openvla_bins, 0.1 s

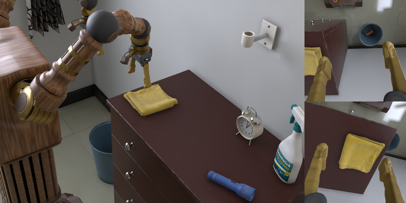R -49 -93 1570, -4 79 62, -56 -53 64, 100. L -255 -230 1735, -3 79 61, -73 -43 53, 100. Camera 1943, 3 -79 -62

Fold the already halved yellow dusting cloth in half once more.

done
